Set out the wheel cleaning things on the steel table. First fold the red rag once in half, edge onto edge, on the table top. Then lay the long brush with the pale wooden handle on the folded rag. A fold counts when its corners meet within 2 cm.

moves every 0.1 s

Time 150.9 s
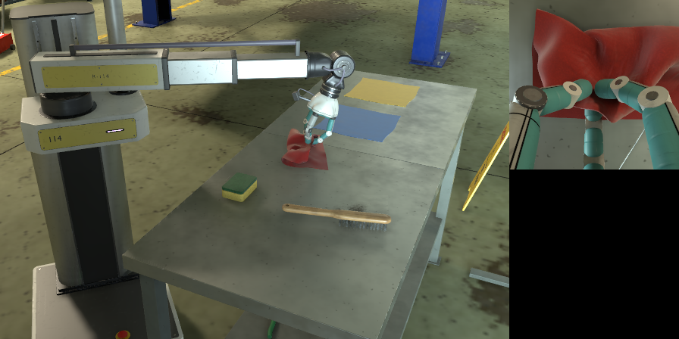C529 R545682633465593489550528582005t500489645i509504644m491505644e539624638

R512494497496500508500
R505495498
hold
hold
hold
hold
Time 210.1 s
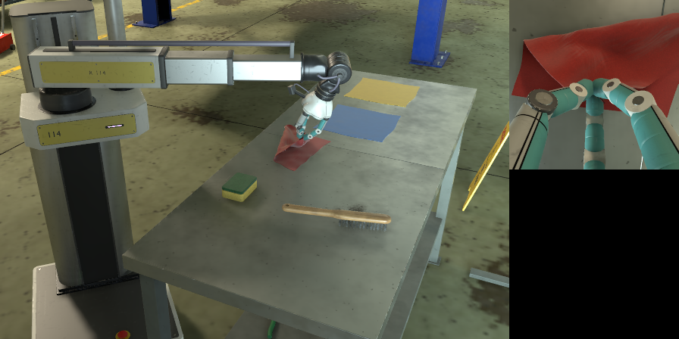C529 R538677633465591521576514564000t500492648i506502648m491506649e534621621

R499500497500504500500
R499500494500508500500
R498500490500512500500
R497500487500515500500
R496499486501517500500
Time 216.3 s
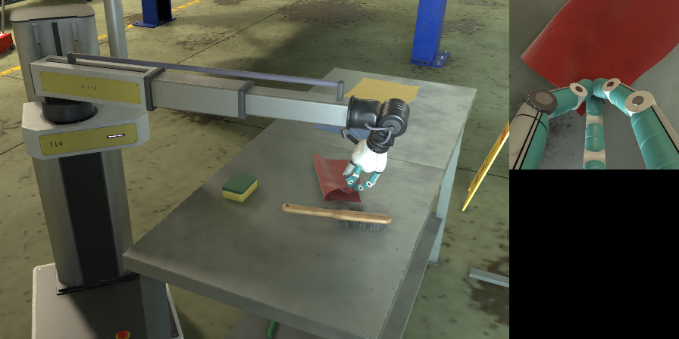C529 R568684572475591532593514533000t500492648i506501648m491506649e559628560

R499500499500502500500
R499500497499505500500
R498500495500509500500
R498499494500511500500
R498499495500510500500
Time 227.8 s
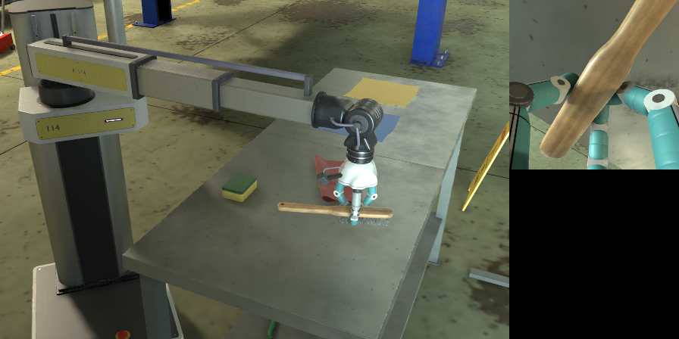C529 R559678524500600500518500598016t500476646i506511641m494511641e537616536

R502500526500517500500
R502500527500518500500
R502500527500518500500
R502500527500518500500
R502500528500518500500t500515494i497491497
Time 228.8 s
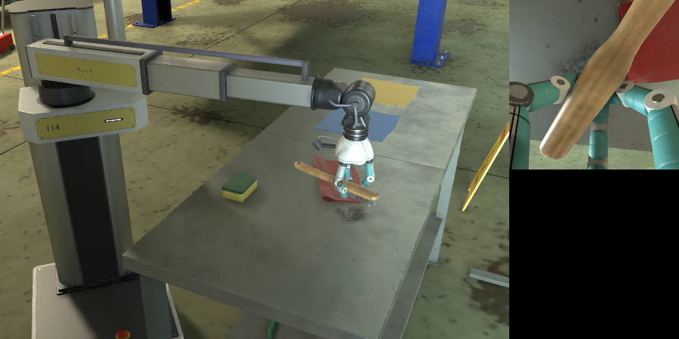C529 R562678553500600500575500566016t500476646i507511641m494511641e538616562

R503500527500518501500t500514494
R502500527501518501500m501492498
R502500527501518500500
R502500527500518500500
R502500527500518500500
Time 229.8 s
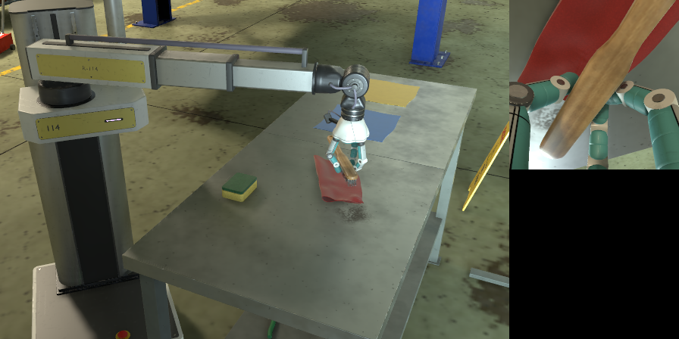C529 R564678581500600500600500508016t500476647i507510641m494510641e540616587

R501500514500509500500
R500500509500506500500
hold
R500500501
hold
hold
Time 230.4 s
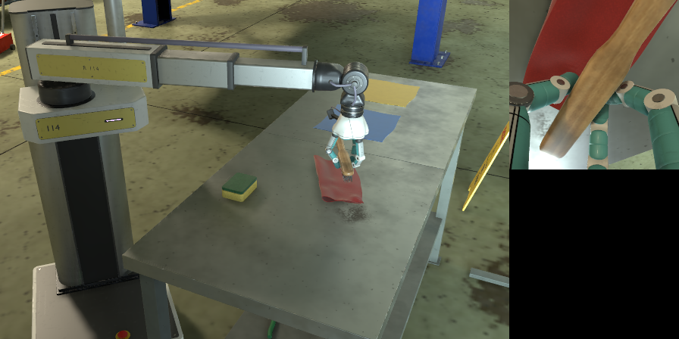C529 R565678586500600500600500498016t500476647i507510641m494510641e540616591

R500501500
R500507500e500507500
R500515500e500516500
R500522499e500521500
R500524499e500523500
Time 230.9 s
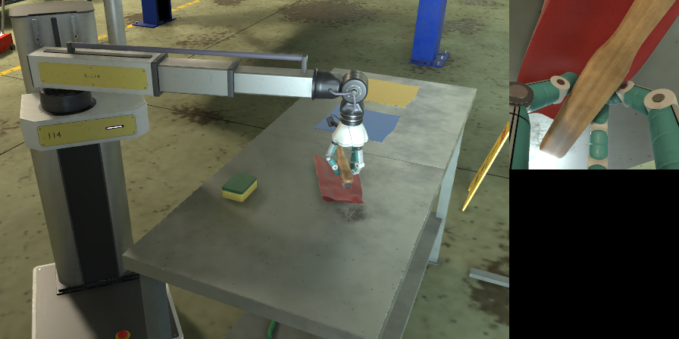C529 R565684586500600500600500498016t500476647i507510641m494510641e540621591

R500522500e500523500
R500515500e500516501
R499506500e500507501
hold
hold
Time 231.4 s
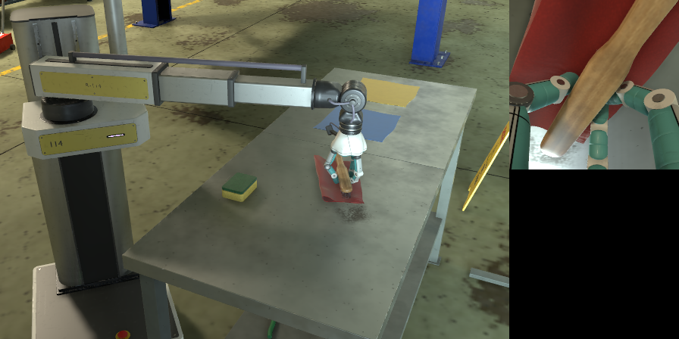C529 R565690586500600500600500498016t500476647i507510641m494510641e540628591

hold
Ri497495498m503495498
R500500500t500507498i499497499m501497499
Rt500499500i500499500m500499500
Ri501500500m499500500
hold
Rt500500499i501500500m499500500
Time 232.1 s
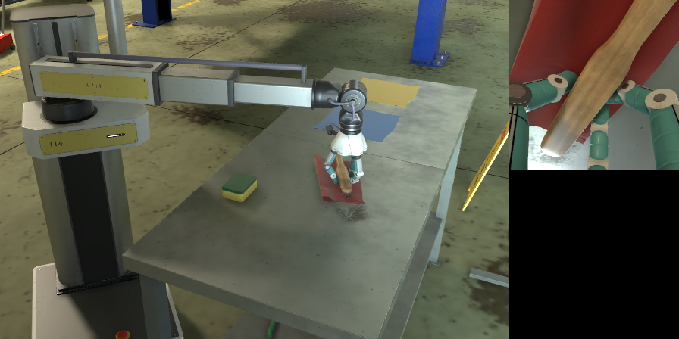C529 R565690586500600500600500498020t500474647i508511642m493511642e540628590

Rt500499500i502501500m498501500
Rt500495500i507503501m493503501
Rt500491499i517506503m483505503
Rt500490500i520506504m481506504
Rt500490500i519506503m481506503
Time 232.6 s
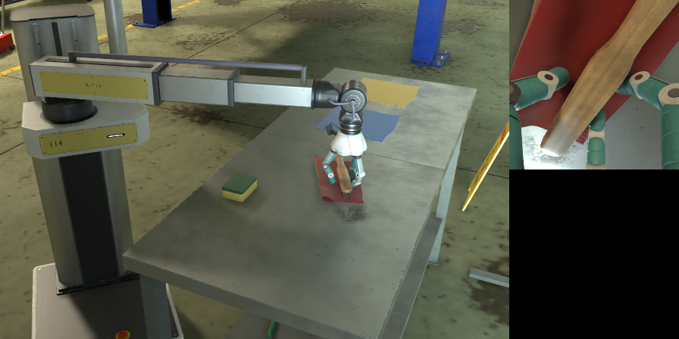C529 R565690586500600500600500498043t500465646i522516644m479516644e540628590

Ri513504502m487505502
Rt500497500m492503501
hold
hold
Rm499500500
hold
Ri501500500m499500500
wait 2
R500498500
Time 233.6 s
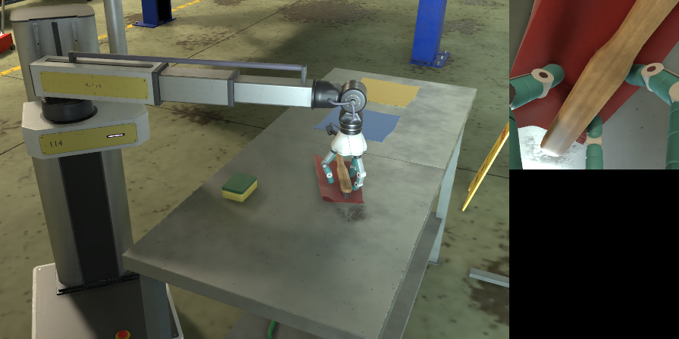C529 R565690586500600500600500498064t500459647i535520646m465520646e540628590

R500491500e500491501
R500482500e500483501
R500474500e500478501
R500471500e500477500
R500470500e500477500
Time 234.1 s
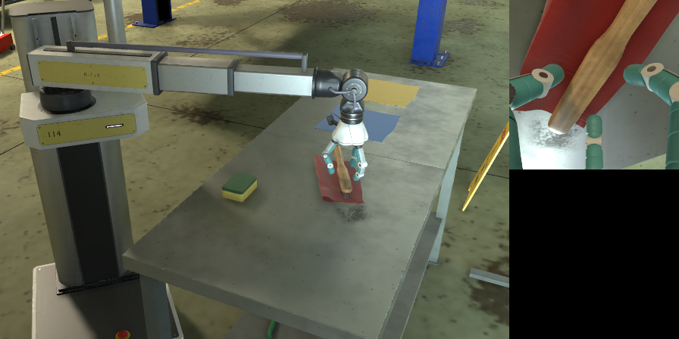C529 R565681586500600500600500498065t500459647i535520646m465520646e540619591

R500472500e500478500
R500476500e500478501
Re500486501
hold
R500501500
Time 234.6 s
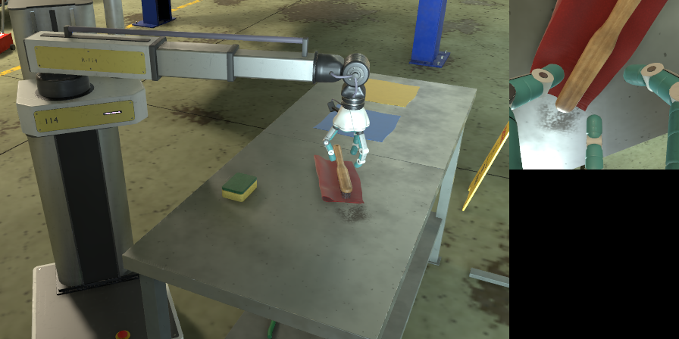C529 R565672586500600500600500498065t500459647i535520646m465520646e540611591

hold
hold
R501500508500501500500
R502500517500502500500
R504500530500502500500
R505500540500503500500
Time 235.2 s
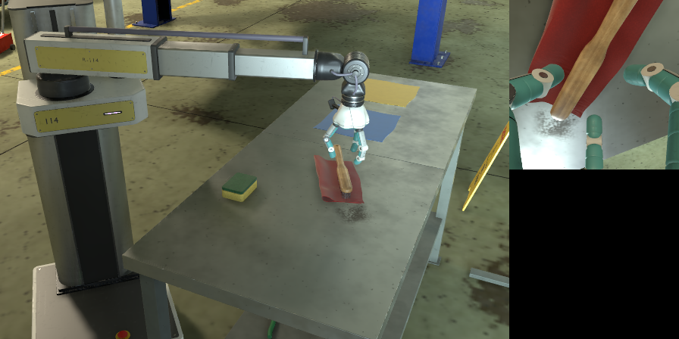C529 R566672593500600500600500496065t500459647i535520646m465520646e541611597

R506500548500504500500
R507500551500504500500
R508500551500504500500
R508500551500504500500
R507500552500504500500
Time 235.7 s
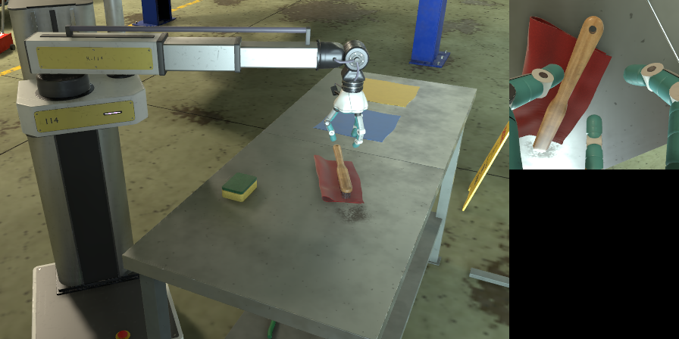C529 R570672619500600500599500489065t500459647i535520646m465520646e544611620

R507500552500504500500
R507500551501504500500
R507500551501503500500
R507500551501504500500
R507500551500504500500
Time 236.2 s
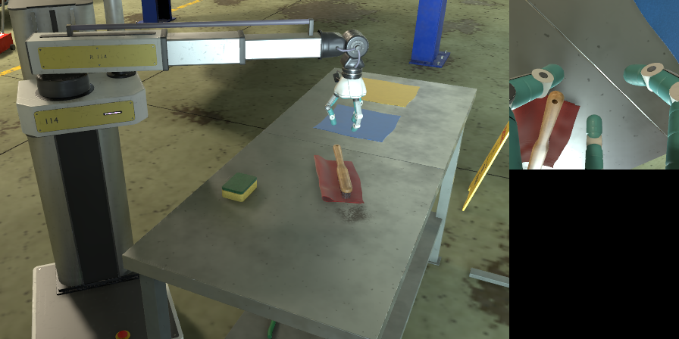C529 R574672647500600500598500482065t500459647i535520646m465520646e548611644

R506500545500503500500
R505500538500503500500
R504500527
R503500518501501500500
R501500509
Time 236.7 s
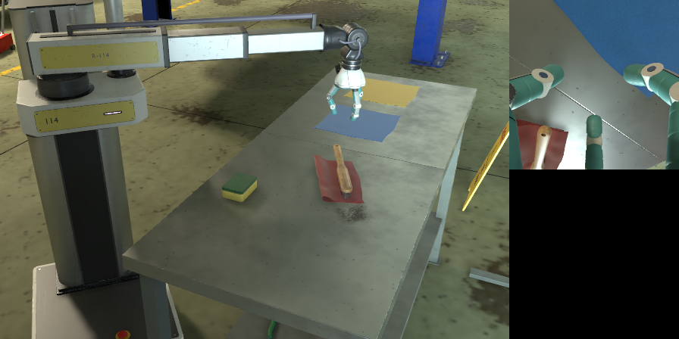C529 R576672664500600499597500477065t500459647i535520646m465520646e551611660

hold
hold
hold
hold
hold
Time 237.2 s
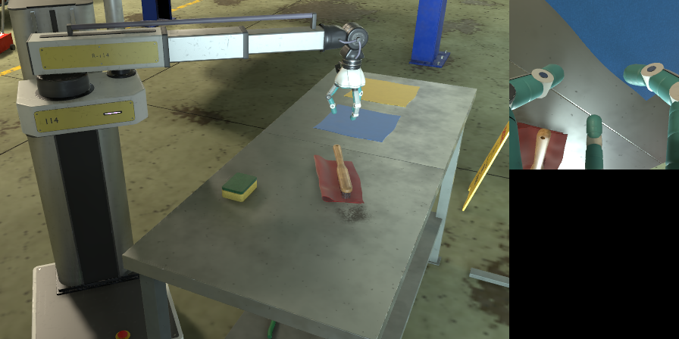C529 R576672665500600500597500477065t500459647i535520646m465520646e551611661

hold
hold
hold
hold
hold
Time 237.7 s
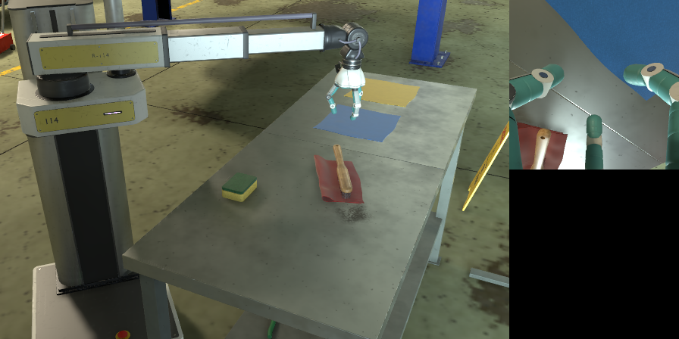C529 R576672665500600500597500477065t500459647i535520646m465520646e551611661

done
